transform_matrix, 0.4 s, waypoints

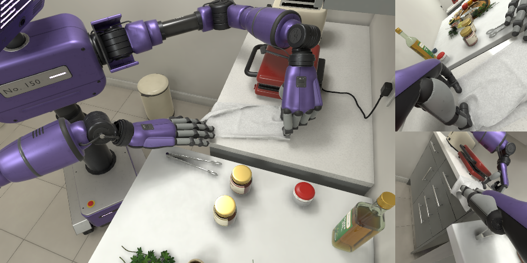R 571 382 860, 12 17 -98, -2 99 16, 52, tips 97 182 131, 47 251 169, 7 269 178, -31 254 170, -70 215 149. L 693 832 912, 2 -1 -100, -86 52 -2, 20, tips 29 -49 195, 30 -113 196, 11 -77 115, -17 -72 104, -38 -71 93. Camera 1203 285 1754, -59 21 -78, 42 91 -7
right matrix: -0.993 -0.022 0.116 0.571 -0.003 0.986 0.166 0.382 -0.118 0.164 -0.979 0.860; gripper: 0.052; thumb: 0.097 0.182 0.131; index: 0.047 0.251 0.169; middle: 0.007 0.269 0.178; ring: -0.031 0.254 0.170; little: -0.070 0.215 0.149
left matrix: -0.518 -0.855 0.017 0.693 -0.855 0.518 -0.011 0.832 0.000 -0.020 -1.000 0.912; gripper: 0.020; thumb: 0.029 -0.049 0.195; index: 0.030 -0.113 0.196; middle: 0.011 -0.077 0.115; ring: -0.017 -0.072 0.104; little: -0.038 -0.071 0.093

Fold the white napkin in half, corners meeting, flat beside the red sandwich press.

right matrix: -0.993 -0.018 0.118 0.592 0.001 0.987 0.159 0.401 -0.119 0.158 -0.980 0.859; gripper: 0.051; thumb: 0.097 0.182 0.130; middle: 0.007 0.267 0.180
left matrix: -0.517 -0.856 0.015 0.713 -0.856 0.517 -0.008 0.853 0.000 -0.017 -1.000 0.910; gripper: 0.019; thumb: 0.029 -0.050 0.195; index: 0.030 -0.112 0.197; middle: 0.011 -0.076 0.122; ring: -0.017 -0.072 0.108; little: -0.036 -0.070 0.098
